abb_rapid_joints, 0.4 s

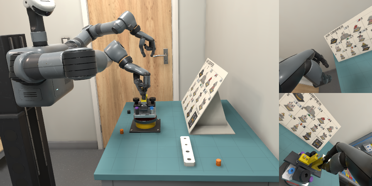R joints 86 51 -77 130 54 -103 102, 501 -37 180, 5 -17 -98, 98 -18 8, 0, tips 15 42 123, 24 51 125, 6 44 70, -13 41 62. L joints 80 104 -57 133 82 -79 70, 512 295 303, 0 0 -100, -95 -30 0, 12, tips 17 -27 123, 25 -66 125, 6 -44 75, -13 -41 67. Torso joints 627. Base. Camera 584 -1019 467, -10 95 -28, 99 8 -6
T_ROB_R: MoveAbsJ [85.6,50.8,-77.1,130.2,54.1,-103.2,101.9], vmax, fine, tool0;
T_ROB_R: g_MoveTo 0.0;
T_ROB_R: Set_thumb [14.9,41.6,123.2];
T_ROB_R: Set_index [23.8,51.0,124.9];
T_ROB_R: Set_middle [5.6,43.7,69.8];
T_ROB_R: Set_ring [-13.3,40.8,62.0];
T_ROB_L: MoveAbsJ [79.5,104.1,-57.4,133.3,82.1,-79.3,70.1], vmax, fine, tool0;
T_ROB_L: g_MoveTo 11.9;
T_ROB_L: Set_thumb [17.1,-26.6,123.1];
T_ROB_L: Set_index [25.3,-66.2,124.8];
T_ROB_L: Set_middle [5.6,-43.8,74.7];
T_ROB_L: Set_ring [-13.1,-40.5,66.9];
Set_torso [627.5];
Set_base [0.0,0.0,0.0];

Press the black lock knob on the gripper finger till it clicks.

T_ROB_R: MoveAbsJ [84.2,50.4,-78.7,129.9,52.4,-102.2,102.3], vmax, fine, tool0;
T_ROB_R: Set_thumb [17.5,54.1,118.6];
T_ROB_R: Set_index [22.8,38.4,119.2];
T_ROB_R: Set_middle [5.6,43.7,68.1];
T_ROB_R: Set_ring [-13.2,41.2,60.3];
T_ROB_L: MoveAbsJ [79.5,103.6,-57.5,132.8,81.9,-79.5,70.0], vmax, fine, tool0;
T_ROB_L: g_MoveTo 11.8;
T_ROB_L: Set_thumb [17.2,-26.7,123.2];
T_ROB_L: Set_index [24.9,-65.8,124.8];
T_ROB_L: Set_middle [5.6,-43.3,74.7];
T_ROB_L: Set_ring [-13.1,-40.5,67.0];
